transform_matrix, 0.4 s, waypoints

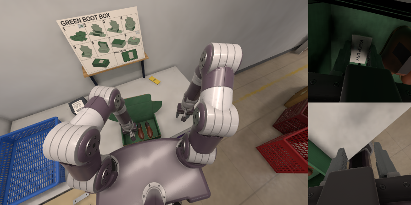R 300 -266 146, 0 0 -100, -35 -94 0, 54. L 296 95 16, -1 0 -100, 8 -100 0, 33. Base. Head -11 57. Camera 10 -15 839, 53 -11 -84, -20 -98 0
right matrix: 0.938 -0.347 -0.003 0.300 -0.347 -0.938 0.003 -0.266 -0.004 -0.002 -1.000 0.146; gripper: 0.054
left matrix: 0.996 0.084 -0.006 0.296 0.084 -0.996 -0.002 0.095 -0.006 0.001 -1.000 0.016; gripper: 0.033
base: 0.000 0.000 0.000
head: -0.199 0.999

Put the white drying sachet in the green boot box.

right matrix: 0.957 -0.289 0.013 0.322 -0.290 -0.957 0.001 -0.284 0.012 -0.004 -1.000 0.141; gripper: 0.072
left matrix: 0.996 0.084 -0.007 0.296 0.084 -0.996 -0.002 0.096 -0.007 0.002 -1.000 0.017; gripper: 0.048
